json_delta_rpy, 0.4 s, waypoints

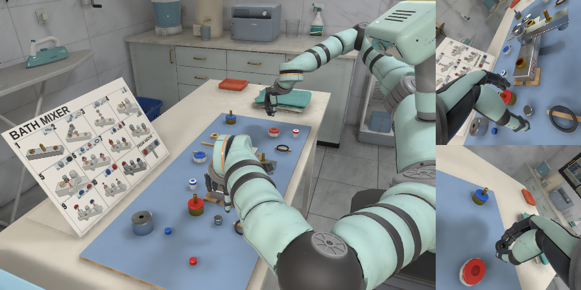R 534 -334 89, 1 0 -100, 65 -76 1, 17, tips 13 24 104, 20 55 105, 5 54 105. L 515 201 92, 1 0 -100, -74 67 -1, 72, tips 13 3 104, 19 -81 105, 6 -83 105. Base. Camera 265 759 587, 36 -79 -50, -92 -40 -3

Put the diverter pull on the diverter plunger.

{"right": {"position": {"x": -18.3, "y": 76.9, "z": 29.4}, "rotation": {"roll": 0.1, "pitch": 0.1, "yaw": 6.1}, "grip": 0.03, "thumb": {"thumb_x": 0.7, "thumb_y": 10.9, "thumb_z": -3.0}, "index": {"index_x": -0.9, "index_y": -6.4, "index_z": -1.7}, "middle": {"middle_x": 0.6, "middle_y": -4.1, "middle_z": -1.2}}, "left": {"position": {"x": 1.5, "y": 2.4, "z": -14.5}, "grip": 0.66, "thumb": {"thumb_x": 0.0, "thumb_y": -9.7, "thumb_z": -0.1}, "index": {"index_x": 0.7, "index_y": 9.9, "index_z": -0.1}, "middle": {"middle_x": 0.0, "middle_y": 10.4, "middle_z": -0.1}}, "base": {"forward": 0.0, "left": -0.1, "turn_left": 0.0}}
